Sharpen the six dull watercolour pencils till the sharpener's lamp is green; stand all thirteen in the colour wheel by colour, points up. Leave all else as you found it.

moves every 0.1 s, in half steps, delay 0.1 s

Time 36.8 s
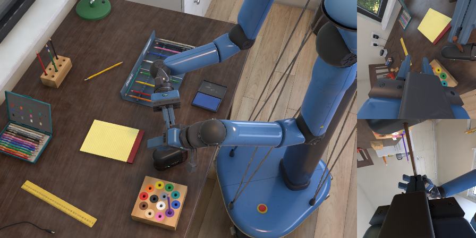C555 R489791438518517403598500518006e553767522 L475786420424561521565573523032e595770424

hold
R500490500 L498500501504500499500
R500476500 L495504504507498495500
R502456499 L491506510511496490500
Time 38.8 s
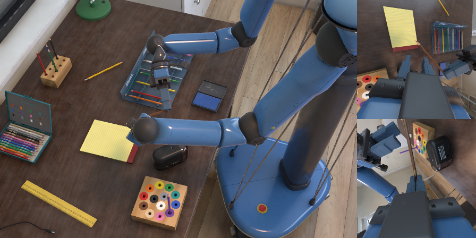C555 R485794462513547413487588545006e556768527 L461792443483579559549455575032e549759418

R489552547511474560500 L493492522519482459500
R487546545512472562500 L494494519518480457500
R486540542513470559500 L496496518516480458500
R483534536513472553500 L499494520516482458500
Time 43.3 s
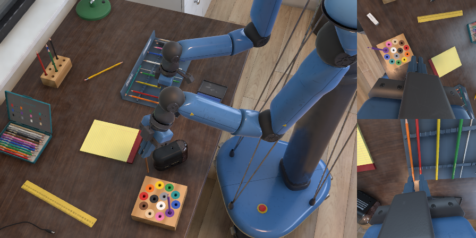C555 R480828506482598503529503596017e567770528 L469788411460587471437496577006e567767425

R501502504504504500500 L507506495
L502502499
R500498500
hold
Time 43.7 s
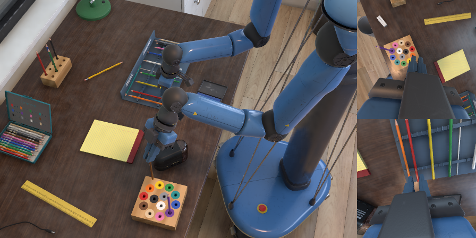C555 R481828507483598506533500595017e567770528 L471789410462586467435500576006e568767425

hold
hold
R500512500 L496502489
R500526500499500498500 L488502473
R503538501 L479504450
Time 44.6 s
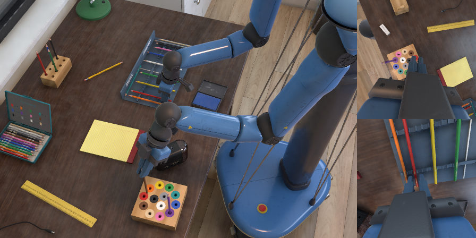C555 R481838507484598506533500595017e566770527 L465791394462587468435500576006e562765420

L494514477
L499518492
L500520500
R502500499 L501522502
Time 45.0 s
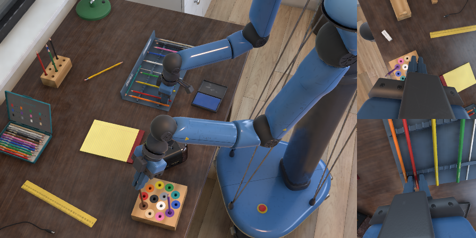C555 R481839508483598506533500595017e566770527 L463794389462586467435500576006e562765419

L501524502
L498528501
L500532500
L501532502
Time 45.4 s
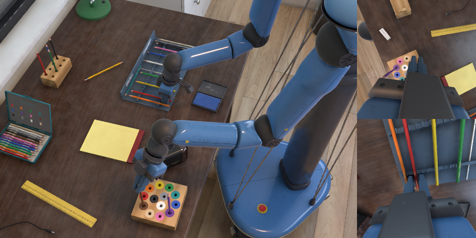C555 R481839507483598506533500595017e566770528 L463800389462586467435500576006e563765419

L503528501
L502514499
L502504499
hold
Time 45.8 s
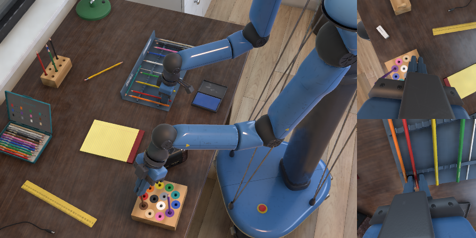C555 R481839507483598506533500595017e566770528 L463805389462586467435500576006e564766419

R500500500500500500483
hold
hold
hold
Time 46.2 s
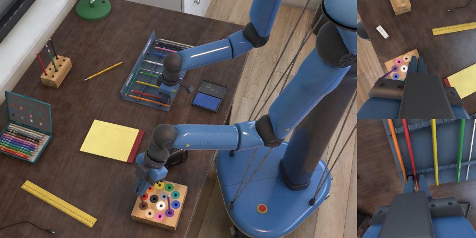C555 R481839507483598506533500595007e566770528 L463805389461586467435500576006e564766420

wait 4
L500502500500500500515
L500502500500500500509
hold
hold
hold
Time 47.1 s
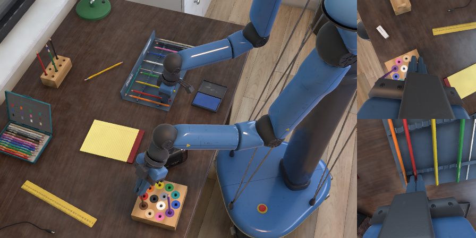C555 R481839507483598506533500595006e566770528 L463805389461586467435500576013e564766420

hold
R500498500
hold
R500492500 L503492503
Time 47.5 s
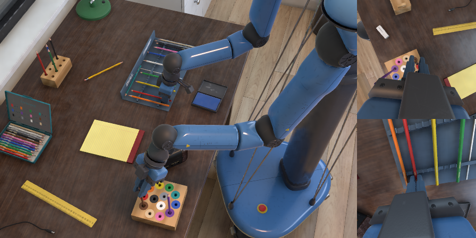C555 R481839507484598506533500595006e566770528 L463805389461586467435500576015e564766420

R500482500 L507482506
R499460498498502501500 L516466513499504498500
R495432493496504501500 L525448521497510499500
R483414472486510503500 L527446526494524500517
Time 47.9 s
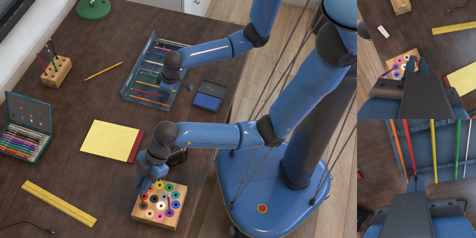C555 R481833507483598505534501594006e567770528 L466800391461586468437501578015e567766420

R465410445470522505500 L519460529487544500500
R455412423458528503500 L509474529484558502500
R456416414451530499500 L501482527480562503500
R462418409447530494500 L501486525478562504500
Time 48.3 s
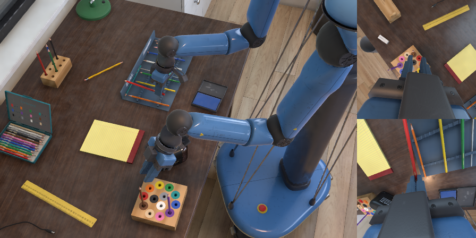C555 R473813494480597485548524584006e559769526 L469791398450583475468509594032e575768421

R474420405445528488500 L503488525477562506500
R486422405444524482500 L502490523475560507500
R497422405442522477500 L504494522473560508500
R506426406442518470500 L505494524474558510500
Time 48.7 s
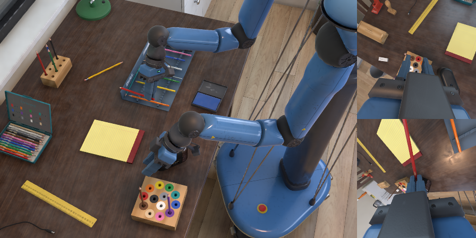C555 R468796473483585451567547557006e552767523 L470789403437577487512527596032e582770422

R515430409444514465500 L505494526474558512500
R526436414446510458500 L507494525473556512500
R537442420449506455500 L508492527471554513500
R546450430450504450500 L510494533469556514500
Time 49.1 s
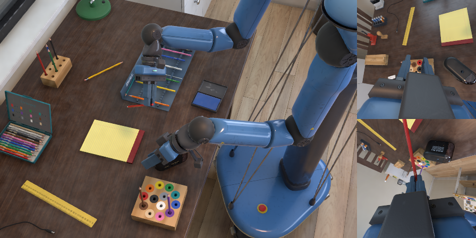C555 R472781454497562421585543530006e548766522 L471788409428569501547547575032e589770423

R554462439453504447500 L512494534468554516500
R557478451459502447500 L513492536469550516500
R553492464467500450500 L513492536473544512500
R542502474475500462500 L510494528480534509500
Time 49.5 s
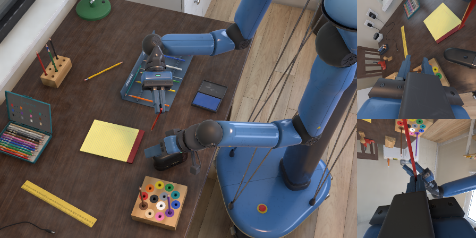C555 R484773441513531406597515519006e552767522 L474786416424563515563567539032e594770424

R529508485485500476500 L507496519488522507500
R514506493491500486500 L504498511493512505500
R506502498
hold
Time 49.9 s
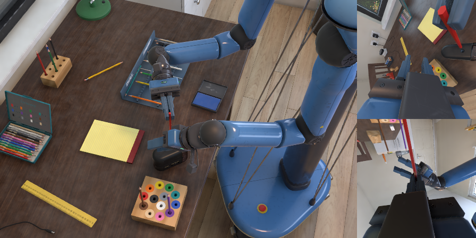C555 R489774438517517403598500518006e554768523 L475786420424561521565573523032e596770424

L500498500500500500500
hold
hold
hold
R499510498
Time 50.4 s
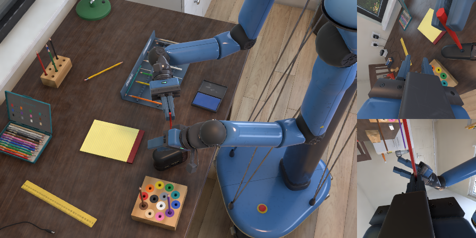C555 R489774438517518403598501518006e554768523 L475786420424561521564573523032e595770424

R499524498
R502534499
R502538499
R500540500
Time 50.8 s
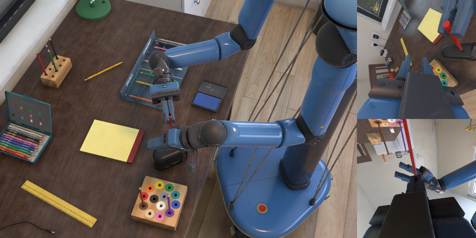C555 R489781438517517403598501518006e554768523 L475786420424561521565573523032e595770424

R500538500
R500536500
R502534499
R500526500502500499500
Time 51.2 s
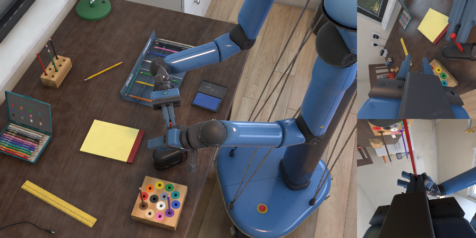C555 R489789438517517403598501518006e553767522 L475786420424561521564573523032e595770424

R500516500
R500508500
hold
hold
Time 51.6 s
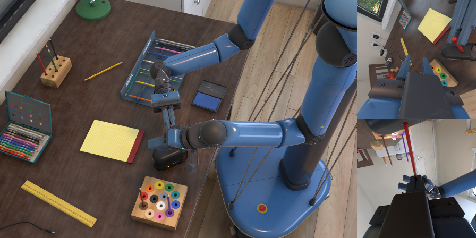C555 R489791438518518403598500518006e553767522 L475785420424561521564573523032e595770424

hold
hold
hold
hold
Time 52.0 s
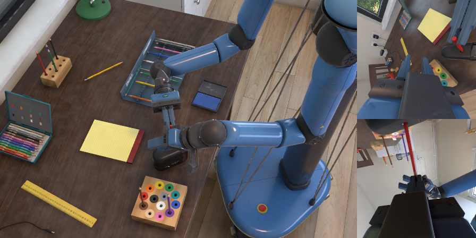C555 R489791438518518403598500518006e553767522 L475786420424561521564573523032e595770424

hold
hold
hold
hold
